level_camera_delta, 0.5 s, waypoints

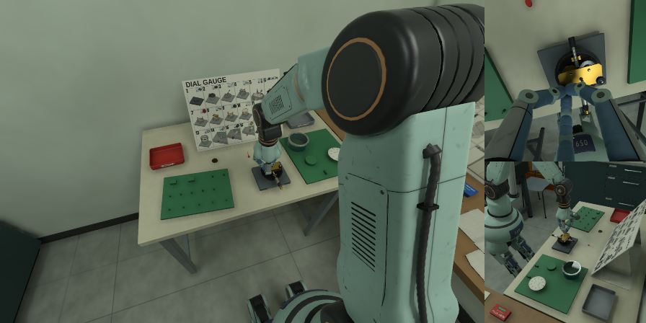R 90 566 445, 7 100 5, 88 -4 -47, 1, tips 0 -7 144, 9 3 145, -7 6 144. Base. Head -17 50. Camera 649, 0 76 64, 100 0 0

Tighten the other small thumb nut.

R501502501502534501519t500489502i506506502m492503502 B500500500
